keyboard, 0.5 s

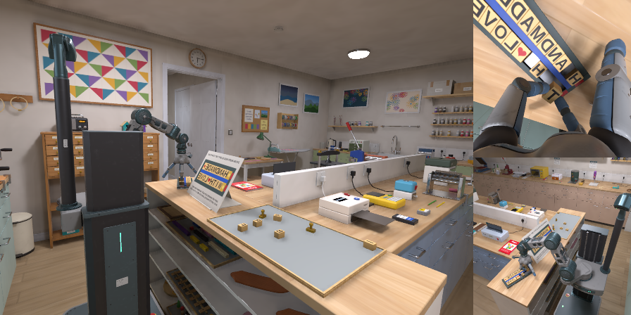R -366 343 1564, -1 100 0, 29 0 -96, 21, tips 0 -20 157, 118 0 144, 0 20 157, -114 0 146. Base. Camera 417, 0 13 99, 100 -3 0

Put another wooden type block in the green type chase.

> a1 f3 w3 e3 x15
